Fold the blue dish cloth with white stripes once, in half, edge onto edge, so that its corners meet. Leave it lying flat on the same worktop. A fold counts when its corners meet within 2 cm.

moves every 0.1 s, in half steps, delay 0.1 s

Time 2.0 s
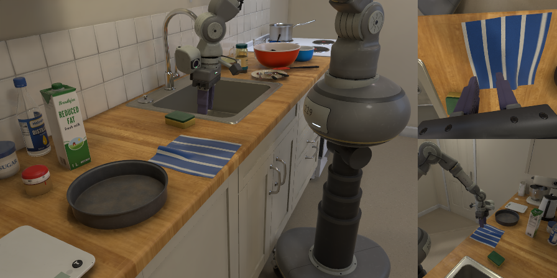C525 R491591488490599505462501407032e557471497

R400594587501514504500
R417594574499508504503
R438582553499502502495
R459566535
R475542519
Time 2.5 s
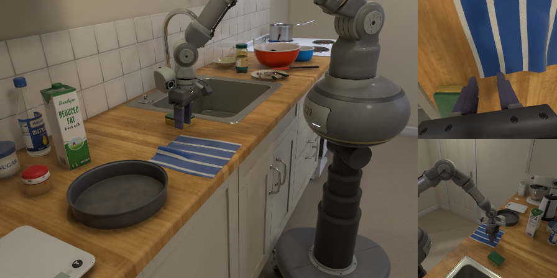C525 R473609504489599506455500411031e539489504

R487522508
hold
hold
hold
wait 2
R500500500
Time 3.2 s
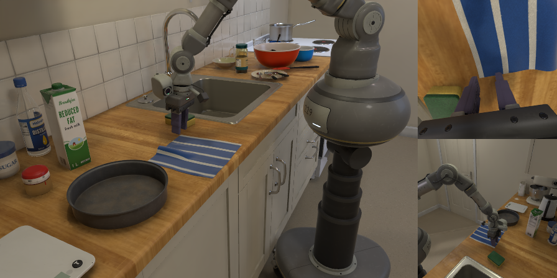C525 R470613505488599506455500411030e536494505

R498504499
R496510499
R496512499499502502500
R496514499
R496514499
R496514499
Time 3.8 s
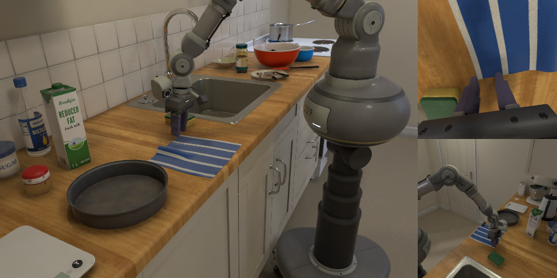C525 R470615505487599506455500411030e535495505

R496514499
R498512499
R500512500
R500512500
R501514498
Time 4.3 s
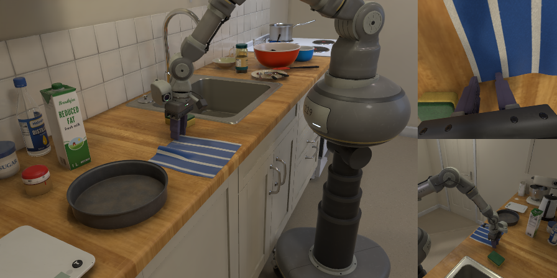C525 R469618505487599506455499411030e534498505

R500500500
hold
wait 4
R501502498
R501504498500500500490
R501504498500500500490
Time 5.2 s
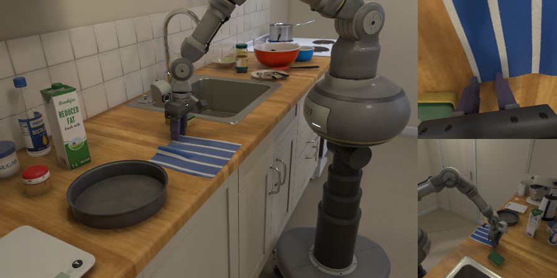C525 R469618505487599506455499411030e534498505

R500504500500500500490
R500504500500500500490
R499504497500500500490
R500504500500500500490
R500502500500500500491
